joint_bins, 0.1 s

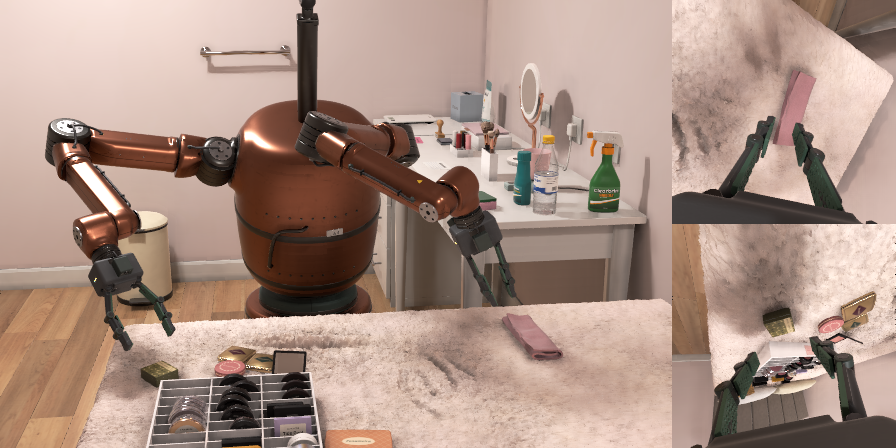R joints 65 103 -63 119 98 -20 -7, 718 -378 92, 59 45 -67, -61 79 0, 89. L joints 138 -12 136 95 -124 -57 -36, 656 388 123, -2 40 -92, -4 91 40, 34. Torso joints 108. Camera 2342 -137 807, -95 9 -29, 10 100 -1

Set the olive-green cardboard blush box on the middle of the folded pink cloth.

127 125 126 127 121 130 133 159 127 130 123 130 133 124 120 62 128
